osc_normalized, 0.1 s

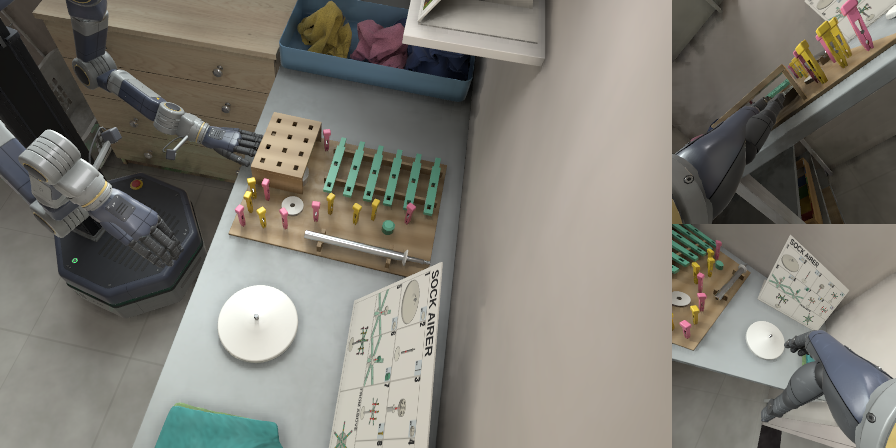R 554 -261 1023, 0 0 -100, 100 0 0, 96, tips 15 -12 123, 21 106 124, 4 106 125, -13 107 122, -28 104 102. L 504 138 755, 54 9 -84, -83 -15 -54, 30, tips 55 -104 75, 26 -143 97, 5 -153 102, -17 -145 97, -40 -121 88. Base. Camera 1053 -562 1893, -19 48 -86, 91 41 3

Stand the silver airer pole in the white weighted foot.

[0.000, 0.000, 0.000, 0.000, 0.000, 0.000, -1.00, 0.000, 0.000, 0.000, 0.000, 0.000, 0.000, 0.000, 0.000, 0.000, 0.000, 0.000, 0.000, 0.000, 0.000, 0.000, 0.017, 0.004, -0.002, 0.000, 0.000, 0.000, 0.38, 0.000, 0.000, 0.000, 0.000, 0.000, 0.000, 0.000, 0.000, 0.000, 0.000, 0.000, 0.000, 0.000, 0.000, 0.000, 0.000, 0.000, 0.000]
